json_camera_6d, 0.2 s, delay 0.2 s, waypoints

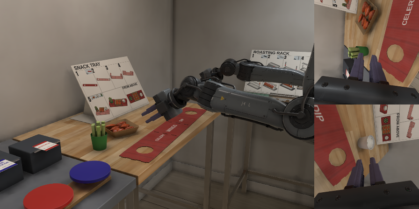R 186 -80 1451, -71 44 55, -50 -86 5, 18. L -32 42 1025, -71 44 55, 50 86 -5, 18. Base. Camera 461, -1 -96 -28
{"right": {"position": [0.186, -0.080, 1.451], "rotation": [-0.496, 0.245, -0.833, -0.504, -0.862, 0.046], "gripper": 0.018}, "left": {"position": [-0.032, 0.042, 1.025], "rotation": [0.496, -0.244, 0.833, 0.503, 0.863, -0.047], "gripper": 0.018}, "base": [0.000, 0.000, 0.000]}

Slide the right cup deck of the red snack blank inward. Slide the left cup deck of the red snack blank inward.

{"right": {"position": [0.186, -0.045, 1.461], "rotation": [-0.495, 0.245, -0.833, -0.504, -0.862, 0.046], "gripper": 0.018}, "left": {"position": [-0.032, 0.078, 1.035], "rotation": [0.496, -0.244, 0.833, 0.503, 0.863, -0.047], "gripper": 0.018}, "base": [0.000, 0.000, 0.000]}
